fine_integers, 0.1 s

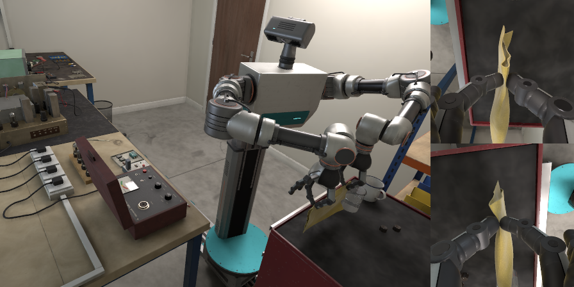R 559 -160 1115, 0 0 -100, -97 -25 0, 0, tips 0 -12 144, 23 77 145, 0 5 145, -23 78 145. L 513 26 1115, 0 0 -100, 97 25 0, 0, tips 0 12 144, 23 -78 145, 0 -5 145, -23 -77 145. Base. Camera 1052 -792 1682, -78 39 -48, 39 92 11
55918,-15998,111476,24840,-19232,-42,0,0,-1236,14384,2303,7732,14541,0,470,14487,-2303,7753,14471,51269,2630,111521,-19208,-24833,44,0,0,1182,14385,2303,-7810,14484,0,-515,14472,-2303,-7742,14493,0,0,0

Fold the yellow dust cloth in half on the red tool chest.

55921,-16009,111477,24839,-19232,-44,0,0,-559,14122,2303,7721,14561,0,-619,13984,-2303,7761,14464,51274,2619,111523,-19208,-24832,43,0,0,481,14083,2303,-7784,14495,0,583,13961,-2303,-7835,14474,-13,-4,2
